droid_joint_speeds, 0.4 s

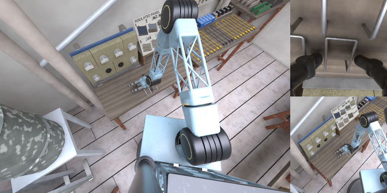R joints -18 64 9 120 -12 -37 -103, 600 332 26, 40 42 -81, -71 71 2, 53, tips 0 -39 176, 30 124 157, 0 37 178, -30 125 157. Torso joints 636. Base. Camera 0 212 1014, 41 6 -91, 14 -99 0

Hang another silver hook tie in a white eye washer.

[0.00, 0.00, 0.00, 0.00, 0.00, 0.00, 0.00, 0.72, 0.000, 0.013, 0.000, 0.000, 0.000, 0.000, 0.000, -0.016, -0.001, 0.000, 0.000, 0.000, 0.000, 0.000, 0.000, 0.000]
